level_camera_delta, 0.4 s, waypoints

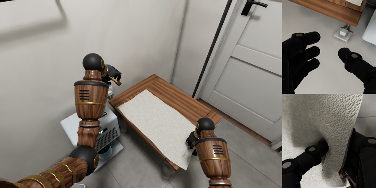R 298 792 339, 3 100 -2, 67 -3 -74, 3, tips 0 -10 144, 23 8 146, 0 11 147, -23 8 146. L -156 493 586, 10 82 56, -65 48 -59, 26, tips 0 23 145, 23 -21 146, 0 -21 146, -23 -21 146. Head 3 46. Camera 1264, 0 72 70, 100 0 0

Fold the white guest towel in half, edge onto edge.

R498499502487497488497t500500501i500499499m500497499r500501500 L500500500500500500501t500501500i500500500m500500500r500500500 E501503
